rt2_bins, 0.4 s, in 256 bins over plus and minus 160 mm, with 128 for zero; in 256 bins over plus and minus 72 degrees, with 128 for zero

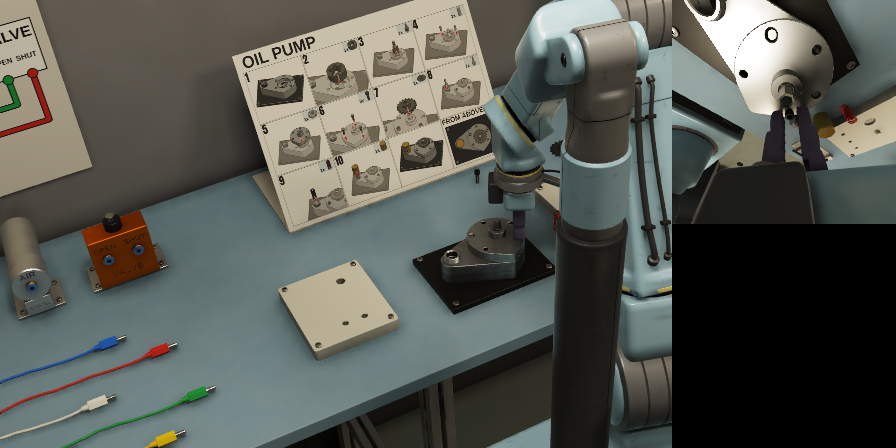R 414 -53 74, 0 0 -100, 84 -54 0, 14. Camera -518 540 972, 75 -25 -61, -40 -91 -12

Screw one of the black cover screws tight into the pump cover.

0 127 124 128 128 127 210 255
